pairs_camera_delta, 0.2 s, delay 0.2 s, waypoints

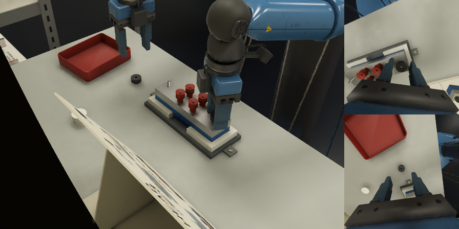R -92 -165 929, -1 74 67, 86 -33 38, 53. L 95 3 797, -1 74 67, 19 66 -73, 42. Base. Camera 608, 1 -74 -67

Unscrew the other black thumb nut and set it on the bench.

R: position x=+1 y=+0 z=+0 rotation rx=+0.4 ry=+0.1 rz=-0.2 | L: position x=+0 y=-1 z=+0 rotation rx=-0.1 ry=+13.5 rz=+12.2 | base forward=+0 left=+0 turn_left=+0.0
